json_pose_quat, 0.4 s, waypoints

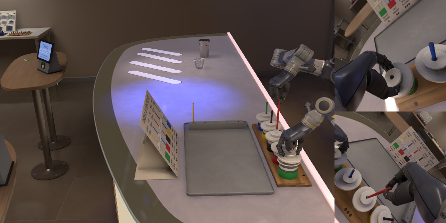R 445 -3 260, 6 1 -100, 93 35 6, 0, tips 15 33 124, 17 51 126, 6 45 64, -10 42 57, -22 41 52. L 446 222 126, 1 -2 -100, -100 -3 -1, 44, tips 15 -15 125, 24 -73 126, 7 -74 126, -10 -43 57, -22 -41 52. Base. Camera 905 1629 917, 2 -92 -39, -100 -1 -4
{"right": {"position": [0.445, -0.003, 0.260], "rotation": [0.021, 0.570, 0.821, 0.020], "gripper": 0.000, "thumb": [0.015, 0.033, 0.124], "index": [0.017, 0.051, 0.126], "middle": [0.006, 0.045, 0.064], "ring": [-0.010, 0.042, 0.057], "little": [-0.022, 0.041, 0.052]}, "left": {"position": [0.446, 0.222, 0.126], "rotation": [0.001, 0.717, -0.697, 0.011], "gripper": 0.044, "thumb": [0.015, -0.015, 0.125], "index": [0.024, -0.073, 0.126], "middle": [0.007, -0.074, 0.126], "ring": [-0.010, -0.043, 0.057], "little": [-0.022, -0.041, 0.052]}, "base": [0.000, 0.000, 0.000]}

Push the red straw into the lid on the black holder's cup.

{"right": {"position": [0.445, -0.002, 0.241], "rotation": [0.023, 0.569, 0.821, 0.020], "thumb": [0.017, 0.042, 0.122], "index": [0.017, 0.048, 0.124], "little": [-0.022, 0.042, 0.052]}, "left": {"position": [0.446, 0.222, 0.110], "rotation": [0.001, 0.717, -0.697, 0.012], "gripper": 0.031, "thumb": [0.016, -0.023, 0.123], "index": [0.024, -0.070, 0.125], "middle": [0.007, -0.071, 0.125], "little": [-0.021, -0.041, 0.052]}}
